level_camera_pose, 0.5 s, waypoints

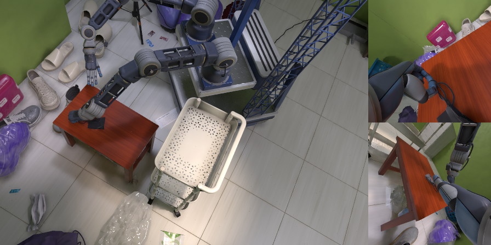R -250 1421 892, 2 98 -17, 13 -17 -98, 27, tips 47 87 62, 22 122 80, 4 131 84, -14 119 85. L -311 1473 645, -1 100 1, 100 1 -4, 0, tips 15 -33 90, 16 -44 91, 6 -38 53, -9 -36 47. Camera 1842, 14 90 41, 99 -16 0
R437855473502598483513483402027t500500500i500500500m500500500r500500500 L422868411499600501600501496000t500500500i500500500m500500500r500500500

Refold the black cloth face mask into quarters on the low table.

R437855473502598483513483402026m500500501r500502497 L422873411498600501600502496000t500497498i501503498m500501503r500501502
